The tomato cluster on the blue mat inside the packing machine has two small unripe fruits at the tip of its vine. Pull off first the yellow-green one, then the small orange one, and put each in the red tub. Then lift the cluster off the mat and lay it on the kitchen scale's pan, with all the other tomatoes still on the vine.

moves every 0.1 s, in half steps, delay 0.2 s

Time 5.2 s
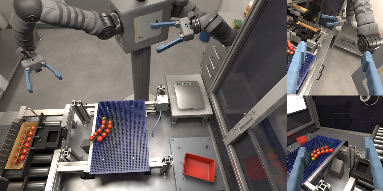C555 R383664378559517421420496440124e392588409 L509628417404524489483478596124e624663466

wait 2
R500504507503500500500
R500510517508498501500
R501520532515496504500
R501526549522494506500
R501532566530494508500
R503534582536492509500e514514472
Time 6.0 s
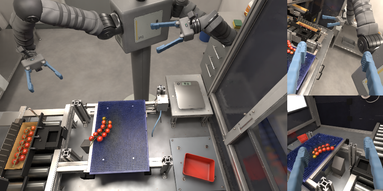C555 R383666381559522423421498439124e393589408 L509628417404524489483478596124e624663466

R502532598543492508500e516518468
R503528614549490509500e519522464
R505520632556490509500e520524463
R510508646563490509500e522528459
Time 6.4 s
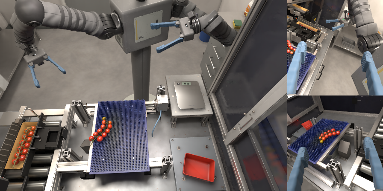C555 R383672395561541432423508436124e395591403 L509628417404524489483478596124e624663466

R514490658569492507500e524532458
R522468667572494504500e526536454
R532444670577496504500e526542454
R547420666580500501500e526548451
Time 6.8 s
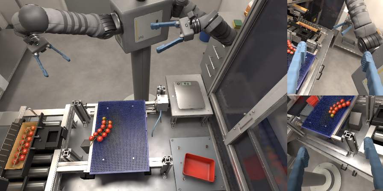C555 R384673420560565454425527439124e399596396 L509628417404524489483478596124e624663466

R560396654583504499500e528554450
R575378638585508498500e526562451
R588372614582514494500e519572454
R589380589575518495500e505584462
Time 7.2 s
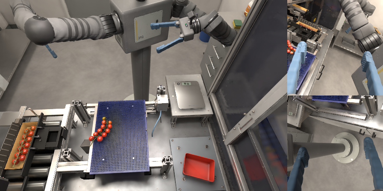C555 R392659448558580487423549459124e404604388 L509628417404524489483478596124e624663466

R578400567568520495500e481596474
R565422552560520494500e459604491
R552436544552522494500e439606507
R547442538546522496500e426602524
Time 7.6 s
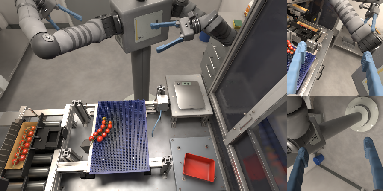C555 R406640463559579515421560491124e402619383 L509628417404524489483478596124e624663466

R547444530543524498500e419592539
R551444522541526502500e419580549
R555444512538528505500e421566558
R560444504537530507500e422550566
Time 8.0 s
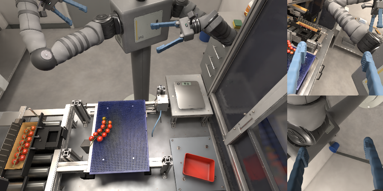C555 R414630469563573529422560519124e389635388 L509628417404524489483478596124e624663466

R562446494534530510500e426534571
R564450486533530511500e431520575
R565454477528528512500e437504573
R566460472526528516500e444490573
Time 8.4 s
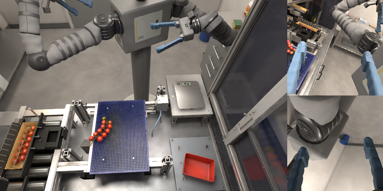C555 R424621470564570533424548544124e376642400 L509628417404524489483478596124e624663466

R567468466523526518500e452476570
R565476463521526519500e458466565
R564484459519524519500
R560490457517522520500
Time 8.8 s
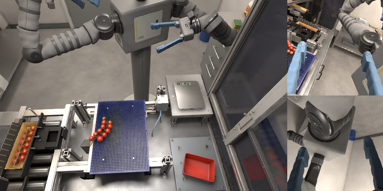C555 R436614465562571534428533562124e367639413 L509628417404524489483478596124e624663466

R557496456515518521500
R553502457514516522500e488444538
R549508459512516521500
R546512462510514520500
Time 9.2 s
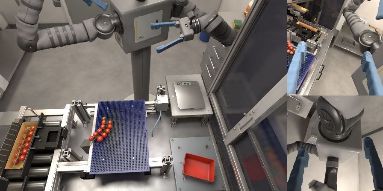C555 R446612458556575535433517572124e362630422 L509628417404524489483478596124e624663466

R541514465509512519500
R534516468509508519500e506450515
R530516470507506517500e510456507
R526518474506506515500e511460502
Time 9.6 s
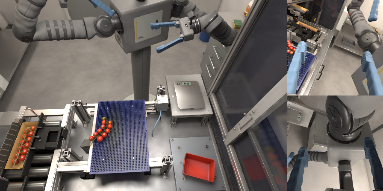C555 R454614452549580536437504578124e363620426 L509628417404524489483478596124e624663466

R524516478504506512500e510464503
R519514481503504510500e510472503
R514512485503502508500
R509510491502502506500
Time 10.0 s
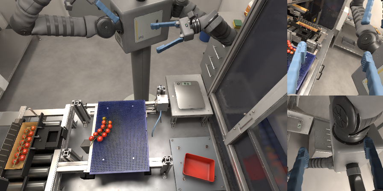C555 R458617447543582537440495580124e364614426 L509628417404524489483478596124e624663466

R506506495501502504500
hold
hold
hold
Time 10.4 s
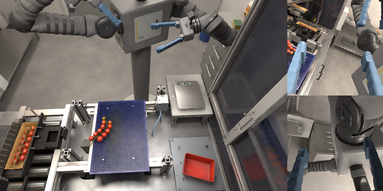C555 R460619446540584538441492580124e365611427 L509628417404524489483478596124e624663466

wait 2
R499500496
R500502490499500498500
R502504479498502497500
R503506470496502495500e496512501
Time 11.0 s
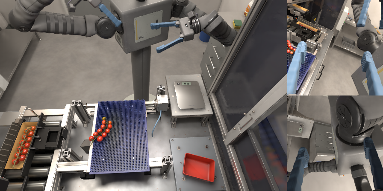C555 R460619445540584538441492580124e365611427 L509628417404524489483478596124e624663466

R503506460495504494500e494514502
R502508452493504493500e492516503
R502512442491506491500e493520500
R502516432489506491500e493524500
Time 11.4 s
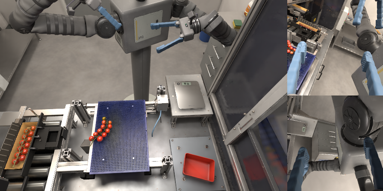C555 R460620439543583535442496582124e364614426 L509628417404524489483478596124e624663466

R501520423487508489500e492526499
R499524414486508491500e492528499
R496530406484508492500e492530496
R494536400484506495500e495532494
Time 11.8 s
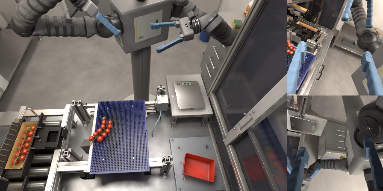C555 R461623426550582528446504584124e363619426 L509628417404524489483478596124e624663466

R492542397482506496500e496534491
R490548391480506497500e496534491
R489556389480506500500e497536490
R487562386478504501500e499536486
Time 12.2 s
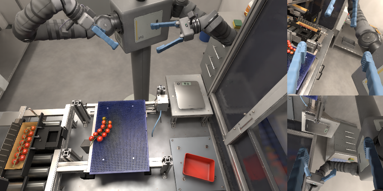C555 R460630409554582519449514585124e362625424 L509628417404524489483478596124e624663466

R484570386479502505500e503536483
R482578387479500508500e505536479
R482584390478498511500e507534475
R481588392478498514500e510534473
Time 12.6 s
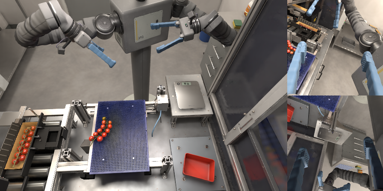C555 R457641390553584509449523583124e363631421 L509628417404524489483478596124e624663466

R481592395477496516500e513532471
R482594400476494522500
R479596404476490525500
R479594409477488526500
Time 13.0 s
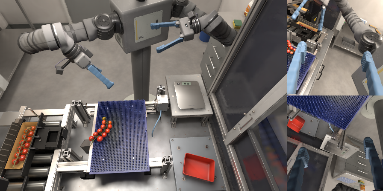C555 R455656372546589500445529578124e365636416 L509628417404524489483478596124e624663466

R475592414478486528500
R474588420478486531500e519514469
R472584424479484532500e520508470
R469578426477484534500e519502471
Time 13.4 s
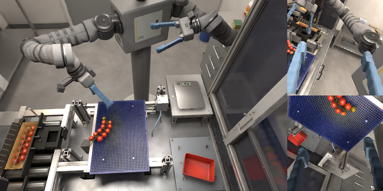C555 R451672357533594492435528570124e368640411 L509628417404524489483478596124e624663466

R464576427480482537500e520500470
R463568435481482536500e518498474
R463558443483482535500e518496477
R464550447484482532500e516496481
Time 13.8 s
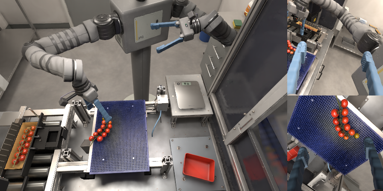C555 R446684345515597484423522560124e371640406 L509628417404524489483478596124e624663466

R465542451485484531500e514494482
R467534457487486529500e514494485
R467526462487488527500e512492486
R469522468490488524500e509492489
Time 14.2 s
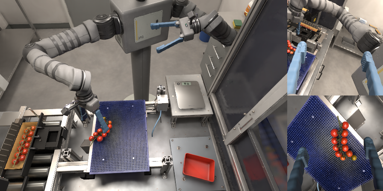C555 R440692337500597476414512550124e374639403 L509628417404524489483478596124e624663466

R473516473492490520500e509492491
R478512476493492517500
R483508483495494514500
R489506488497494510500
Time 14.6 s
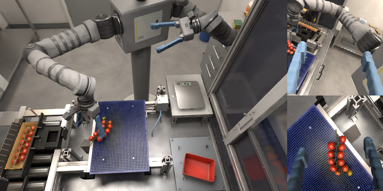C555 R435695332489595471410503544124e375638401 L509628417404524489483478596124e624663466

hold
hold
R499500498498500501500
hold
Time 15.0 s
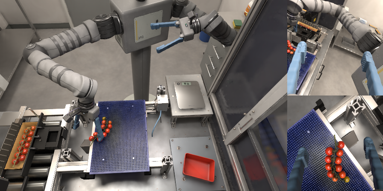C555 R434696330486594470409500542124e376638400 L509628417404524489483478596124e624663466

hold
hold
R499508498500500500460
R498516497498500501460
R498528494496498501460
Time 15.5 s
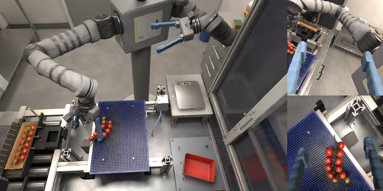C555 R433696330486594469409500542124e376638400 L509628417404524489483478596124e624663466

R497534492
R496540491496496501460
R495540489494498502460
R496542488494496502460
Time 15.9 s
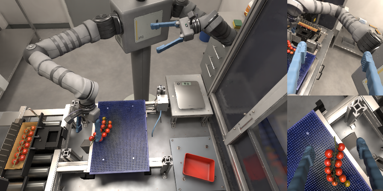C555 R433701329485593467409500541084e376639401 L509628417404524489483478596124e624663466

R497540490494498502460
R497540490496498501460
R497538490497498502460
R496538491498498501460
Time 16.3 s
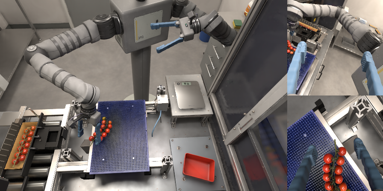C555 R432708327485592464408500540073e376641400 L509628417404524489483478596124e624663466

R497538492498498501474
R497538492
R497536492
R497530492
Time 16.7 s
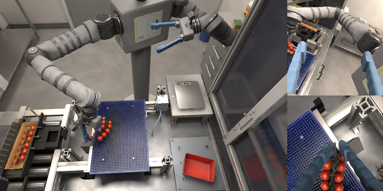C555 R432714325484592463408500539016e376642400 L509628417404524489483478596124e624663466

R496524495
hold
R499508498
hold
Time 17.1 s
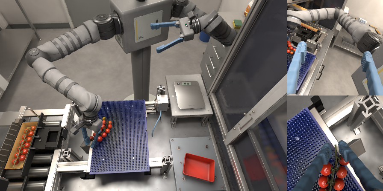C555 R431719324484591463408500539016e377643399 L509628417404524489483478596124e624663466

R500500500500500500484
hold
hold
R500500500
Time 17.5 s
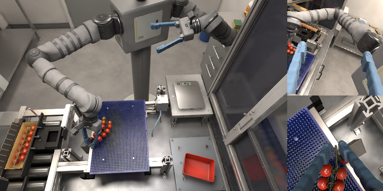C555 R431720324484591463408500539016e377643399 L509628417404524489483478596124e624663466

hold
hold
hold
hold
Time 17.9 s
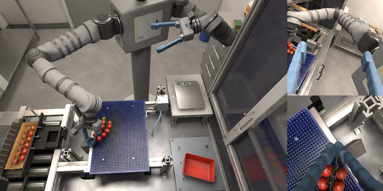C555 R431720324484591463408500539000e377643399 L509628417404524489483478596124e624663466

R498498497500500500515
R498498494
hold
hold
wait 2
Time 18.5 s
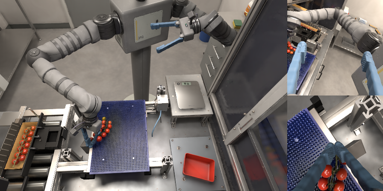C555 R431720323484591463408500539002e377643399 L509628417404524489483478596124e624663466

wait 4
L494498499500502503500
L488494497497502507500e494504495
L475488493495504514500e490508490
L467480489494506519500e485510483
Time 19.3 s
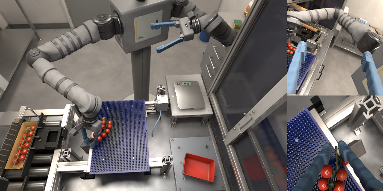C555 R431720324484591463408500539015e377643399 L509628417403523489484478596124e624663466

L457474485493506525500e479516478
L449470478494506532500e473520473
L443466472493504537500e467526472
L440464462493500542500e462530468
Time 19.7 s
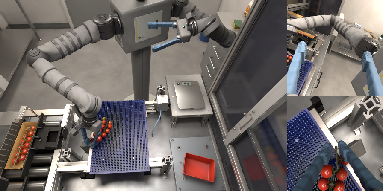C555 R431720323484591463408500539015e377643399 L503625415401512492489480597124e620665462

L438464451493494545500e455534466
L437468440497488547500e450536465
L437476427500482547500e444538464
L438490411505474544500e440540465
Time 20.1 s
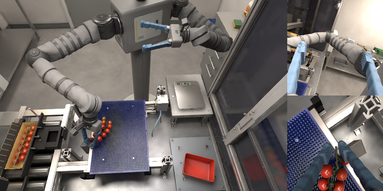C555 R431720323484591463408500539015e377643399 L493618409401488492494482598124e613670456

L437508400508466539500e435540465
L436530391514460532500e431540466
L435556387519454523500
L435584387524450512500
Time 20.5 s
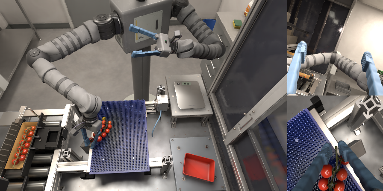C555 R431720323484591463408500539015e377643399 L482617394409465478485478596124e602677450

L431610392526448501500e424536474
L431632405526448488500e422534475
L430654417528450477500e420532479
L431668436530454466500e424526481
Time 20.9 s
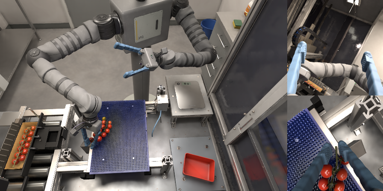C555 R431720323484591463408500539015e377643399 L471631375422463450462464585124e589683445

L435678455529458459500e425522482
L441678476526464451500e428518486
L448674496526468447500e432514488
L455662510522476445500e436512490
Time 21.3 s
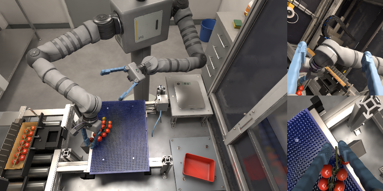C555 R431720323484591463408500539015e377643399 L459659364434486426435462566124e576688442

L462648520520480446500e440510492
L472630526517486448500e446508494
L477612529515490452500e452506495
L484592529512494459500e459504498
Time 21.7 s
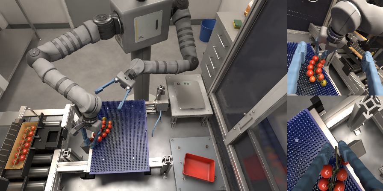C555 R431720323484591463408500539015e377643399 L452686365445514418417478551124e566691441

L487572527510496466500e466504497
L494554522507498473500e474502499
L495534516506498481500
L499518508
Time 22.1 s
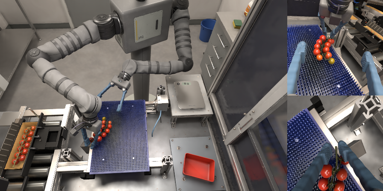C555 R431720323484591463408500539015e377643399 L449701370454532417412495547124e560692441

hold
hold
hold
L496502495500500500460
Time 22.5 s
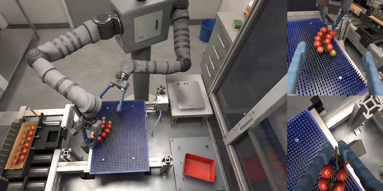C555 R431720323484591463408500539015e377643399 L449705372457536417411500547124e558692441

L494504492500500500460
L492508486500500500460
L491512484500500500460
L491514481500500500460
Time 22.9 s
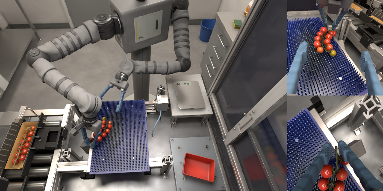C555 R431720323484591463408500539015e377643399 L448705371457536417411500547092e557691441

L490514480500500500460
L490514480500500500460
L489512481500500500460
L489512481500500500460
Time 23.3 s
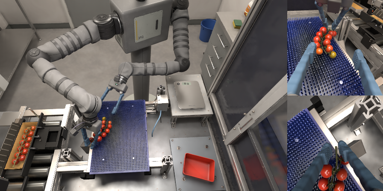C555 R431720323484591463408500539015e377643399 L446708367457536417411500546068e555691440

L489512481500500500482
L490516480
L491518481
L492520486
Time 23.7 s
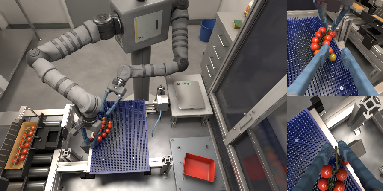C555 R431720323484591463408500539015e377643399 L444710364457536417411500546027e553690440

L492522489
L494526492500498500500
L497528492
L498526494
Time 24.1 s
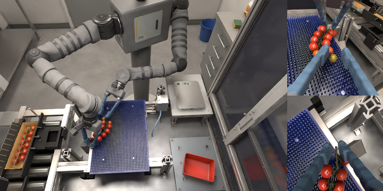C555 R431720323484591463408500539015e377643399 L443713362457536417411500546027e551690440

L498520494
hold
hold
L500502500
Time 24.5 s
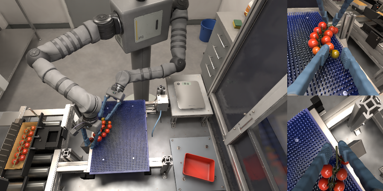C555 R431720323484591463408500539015e377643399 L443717361458536417411500545027e550692441

L500502500500500500485
hold
L500500500
hold
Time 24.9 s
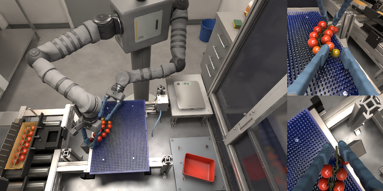C555 R431720323484591463408500539015e377643399 L443717361458536417411500546027e550692441

hold
hold
hold
hold
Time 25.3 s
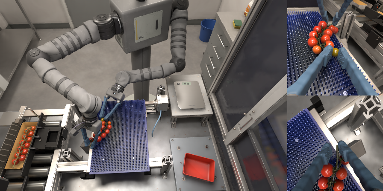C555 R431720323484591463408500539015e377643399 L443717361458536417411500546012e550692441

hold
R500488500500500500496 L500500500500500500516
R498474501500500500492 L501498502
R499460508502502499500 L502490506
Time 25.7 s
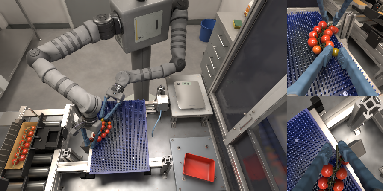C555 R431719324484591463408500539015e377643399 L443717361458536417411500545012e550692441

R497458517503502498495 L505480511
R495468534508504497500 L509472516
R492480547511506495495 L512466521
R489492560513508493500 L517462530
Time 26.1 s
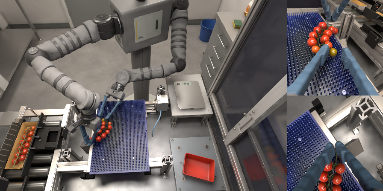C555 R430713326485592464408500540003e375642401 L443715362458536417411500546028e551691440

R488498565514508492500 L520456538
R489506563515506494500 L523454545
R492512553514506495500 L523456542
R494524539 L517468530
